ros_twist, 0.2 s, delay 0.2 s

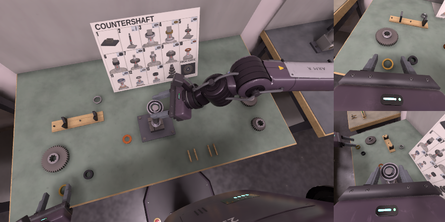R 420 62 1074, 23 73 -64, 95 -31 -1, 54. L 251 462 912, 76 9 -64, 12 -99 0, 65. Base. Camera 222 103 1577, 33 -13 -94, -26 -96 5

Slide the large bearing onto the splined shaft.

right_twist: {linear: {x: -0.001, y: 0.004, z: -0.035}, angular: {x: 0.00, y: 0.00, z: 0.00}}
right_gripper: {position: 0.044}
left_twist: {linear: {x: 0.000, y: 0.000, z: 0.000}, angular: {x: 0.00, y: 0.00, z: 0.00}}
left_gripper: {position: 0.065}
cmd_vel: {linear: {x: 0.000, y: 0.000}, angular: {z: 0.00}}
